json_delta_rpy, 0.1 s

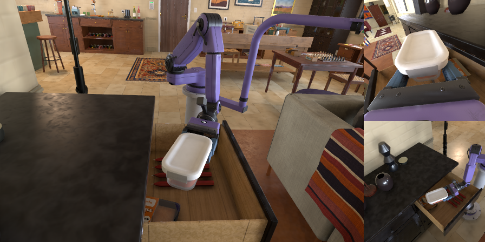R 433 309 219, 90 34 -27, 35 -94 0, 79. Camera 843 595 594, -68 -56 -48, -66 75 6

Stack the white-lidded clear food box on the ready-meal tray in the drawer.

{"arm": {"position": {"x": 1.0, "y": -1.0, "z": -21.4}, "rotation": {"roll": -0.2, "pitch": 0.2, "yaw": 0.0}, "grip": 0.73}}
